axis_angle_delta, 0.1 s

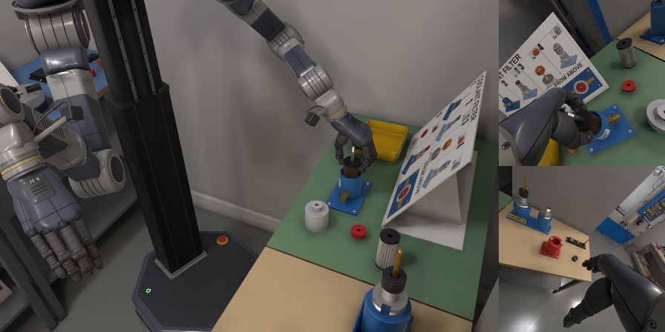R 443 -392 330, 0 0 -100, 100 0 0, 96, tips 15 -12 123, 21 106 124, 4 106 125, -13 107 122, -28 104 102. L 467 289 117, 0 0 -100, -92 -39 0, 39, tips 15 -19 125, 24 -72 126, 6 -72 125, -10 -40 66, -22 -39 59. Base. Camera 992 -455 838, -62 47 -63, 65 76 -7

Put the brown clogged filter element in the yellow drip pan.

right position: 0.0 0.0 0.0; rotation: 0.95 0.32 0.02 0.1
left position: -0.1 0.2 2.9; rotation: 0.00 0.02 1.00 3.0; gripper: 2.1; thumb: 0.2 -2.2 -0.6; index: -0.1 1.1 -0.3; middle: 0.0 1.0 -0.4; ring: 0.0 0.0 -0.3; little: 0.1 0.0 -0.3
base: 0.0 0.0 0.0
